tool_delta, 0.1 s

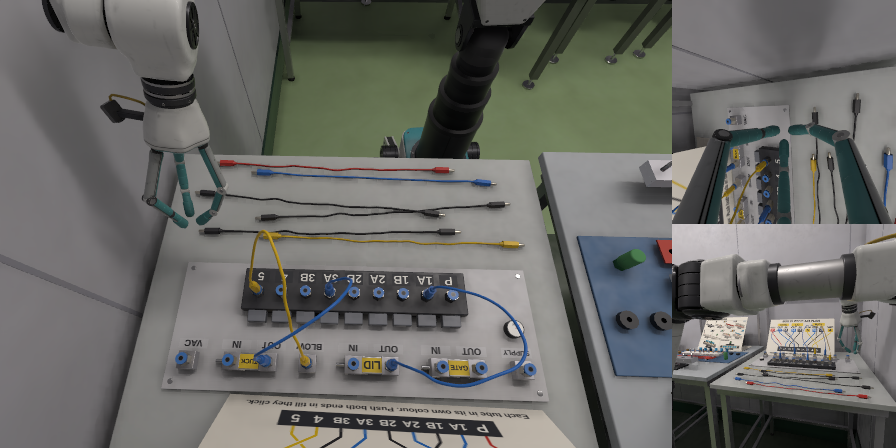R -243 524 264, -16 92 -36, 56 38 73, 15, tips 0 -14 199, 12 7 199, -12 7 199. Base. Camera 654, -1 90 43, 100 1 0

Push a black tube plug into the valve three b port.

R505509504494512481501t500500500i500500500m500500500 B500500500
